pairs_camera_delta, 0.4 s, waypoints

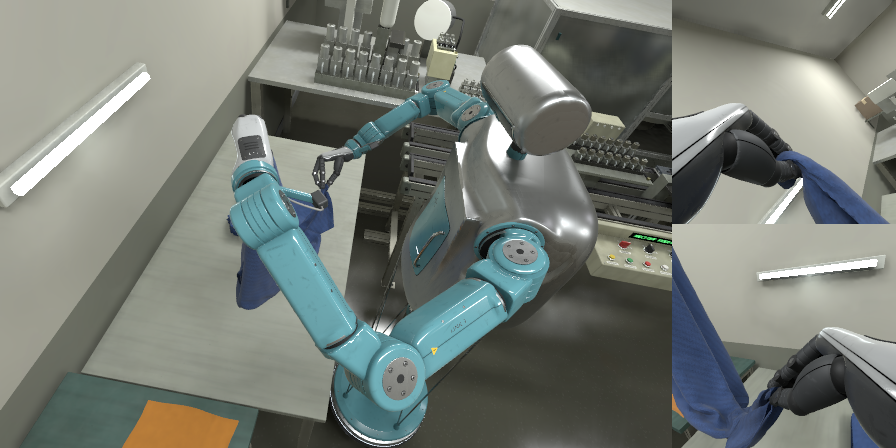R -38 -118 1127, -27 96 -6, -95 -27 -15, 0, tips 12 38 124, 22 48 125, 5 51 124. L -146 -140 647, -26 -14 96, 18 97 19, 0, tips 16 -39 125, 20 -52 126, 6 -48 126. Base. Camera 1219, 13 -67 -73

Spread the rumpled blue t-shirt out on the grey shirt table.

R: position x=-22 y=+65 z=-6 rotation rx=-4.2 ry=+1.0 rz=-4.4 thumb thumb_x=+7 thumb_y=+30 thumb_z=-14 index index_x=-4 index_y=-19 index_z=-10 middle middle_x=+0 middle_y=-8 middle_z=-4 | L: position x=+35 y=-61 z=-13 rotation rx=-1.9 ry=-2.2 rz=+4.5 thumb thumb_x=+3 thumb_y=-32 thumb_z=-15 index index_x=-2 index_y=+19 index_z=-9 middle middle_x=-1 middle_y=+11 middle_z=-7 | base forward=+0 left=+0 turn_left=+0.0
